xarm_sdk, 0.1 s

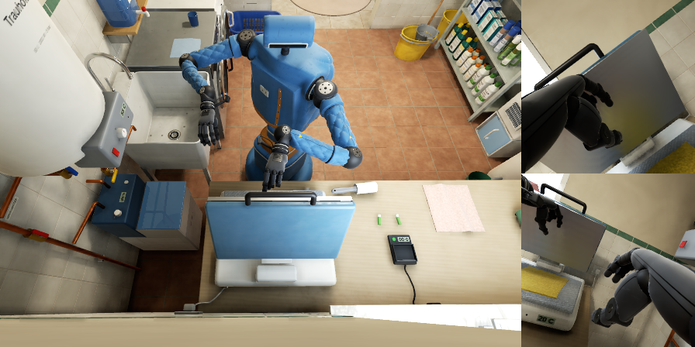R 553 42 1113, 34 61 -72, 64 41 65, 62, tips 16 7 123, 27 86 125, 6 86 124, -16 86 121. L 580 394 1183, 59 39 -70, -58 -39 -71, 29, tips 17 -16 124, 26 -78 125, 6 -44 75, -13 -40 67. Camera 883 652 2075, -33 -32 -89, -70 71 0
right.set_servo_cartesian([553.1, 41.6, 1112.7, 137.8, -15.0, 135.3])
right.set_gripper_position(548)
right.move_thumb(16.4, 7.2, 123.4)
right.move_index(27.1, 85.6, 124.5)
right.move_middle(5.6, 85.7, 124.4)
right.move_ring(-16.1, 86.3, 121.0)
left.set_servo_cartesian([579.8, 394.4, 1182.8, -134.5, -0.2, -56.3])
left.set_gripper_position(255)
left.move_thumb(16.7, -15.6, 123.5)
left.move_index(26.4, -77.8, 124.7)
left.move_middle(5.6, -44.0, 74.9)
left.move_ring(-13.1, -40.4, 66.7)

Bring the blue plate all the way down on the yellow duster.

right.set_servo_cartesian([553.0, 41.6, 1112.8, 137.8, -15.0, 135.3])
right.set_gripper_position(551)
right.move_thumb(16.5, 7.0, 123.4)
right.move_index(26.8, 85.6, 124.5)
right.move_ring(-15.7, 86.6, 121.0)
left.set_servo_cartesian([576.6, 387.3, 1234.0, -129.6, -0.3, -56.3])
left.set_gripper_position(264)
left.move_thumb(16.8, -14.4, 123.5)
left.move_index(26.6, -78.5, 124.7)
left.move_middle(5.6, -44.2, 74.8)
left.move_ring(-13.1, -40.4, 66.8)
